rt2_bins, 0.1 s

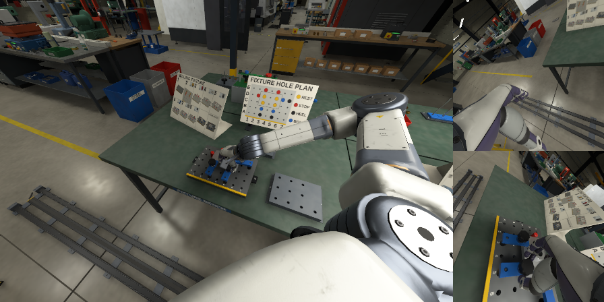R 481 -234 954, 0 0 -100, 98 19 0, 38, tips 15 20 124, 23 73 125, 7 72 125, -10 40 66, -21 39 60. L 412 464 1216, 0 0 -100, -100 0 0, 96, tips 15 12 123, 21 -106 124, 4 -106 125, -13 -107 122, -28 -104 102. Base. Head -28 47. Camera 121 -37 1490, 61 -32 -73, -47 -88 0

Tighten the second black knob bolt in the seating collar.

0 128 128 128 128 128 128 171 128 129 128 128 127 128 128 126 128 128 128 128 128 128 128 128 128 128 128 128 128 0 128 128 128 128 128 128 128 128 128 128 128 128 128 128 128 128 128 128 128 128
